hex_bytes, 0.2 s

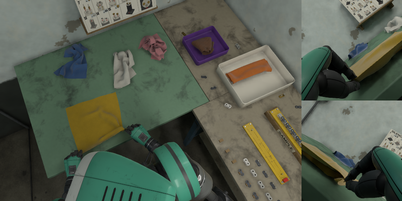R -128 1188 333, -60 64 48, -50 -77 40, 0, tips 12 43 124, 18 50 125, 6 45 63, -10 43 56, -22 41 51. L -357 1188 219, -6 73 68, 6 69 -72, 0, tips 14 -38 126, 17 -51 126, 6 -45 63, -10 -43 56, -22 -42 51. Base. Camera 2042, 0 92 39, 100 0 0

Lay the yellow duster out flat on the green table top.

8297B27DC8117F7808FFF80080080080080080080080080080080080080080080082E8597DC800800800FF5800800800800800800800800800800800800800800800800800800
